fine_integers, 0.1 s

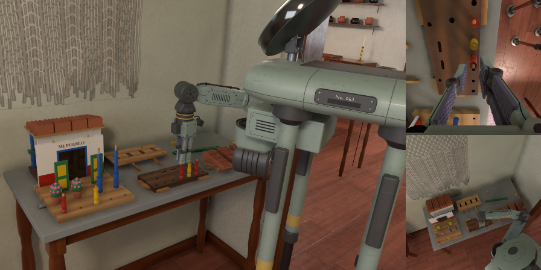R 525 -66 86, 0 0 -100, -94 34 0, 22. Base. Camera -108 941 590, 45 -83 -33, -86 -50 7
52465,-6585,8627,-17997,25718,8,2202,0,0,0

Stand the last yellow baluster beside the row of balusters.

53366,-4146,11327,-18010,25747,46,3042,-2,0,1
